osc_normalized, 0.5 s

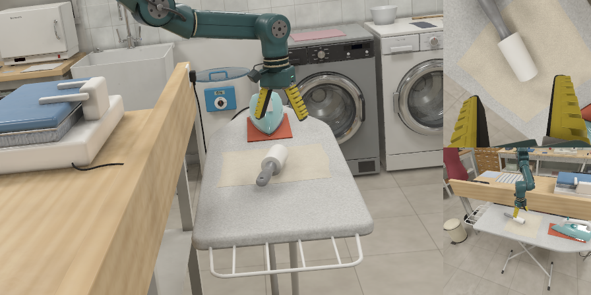R 257 60 1006, 0 0 -100, -88 48 0, 92. Base. Camera 210 -1580 1454, -7 95 -30, 99 3 -12

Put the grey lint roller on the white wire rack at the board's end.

[-0.160, -0.216, -0.216, 0.005, -0.004, 0.372, -1.00, 0.000, 0.000, 0.000]
